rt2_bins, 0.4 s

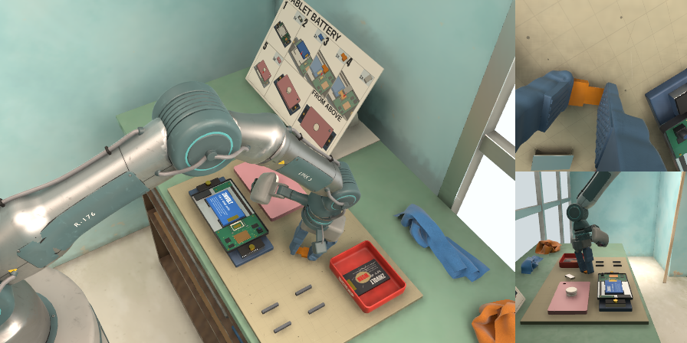R 578 -236 829, -10 25 -96, -36 89 27, 27. Base. Camera -26 -591 1885, 52 40 -75, 61 -80 -1

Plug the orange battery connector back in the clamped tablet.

0 128 133 145 128 128 121 187 128 128 128
